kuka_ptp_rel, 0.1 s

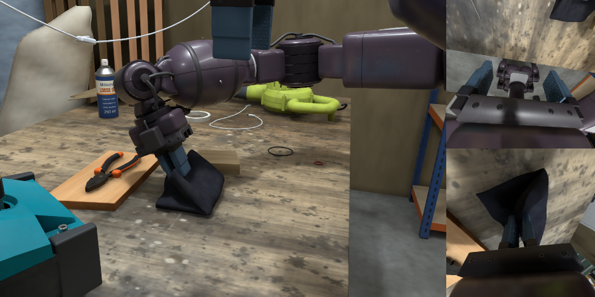R joints 117 47 -71 69 -78 104 -43, 790 -103 50, -43 -1 -90, -90 -6 43, 11. L joints 148 65 -75 113 -66 97 -97, 632 71 300, 0 0 -100, 0 -100 0, 94. Torso joints 54. Camera 521 518 344, 27 -90 -35, -96 -29 2

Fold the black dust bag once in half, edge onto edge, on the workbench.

R: PTP_REL {A1 0.15, A2 -1.34, A3 -0.25, A4 -2.91, A5 0.14, A6 0.80, A7 -1.46}
R: GRIP(5.0)
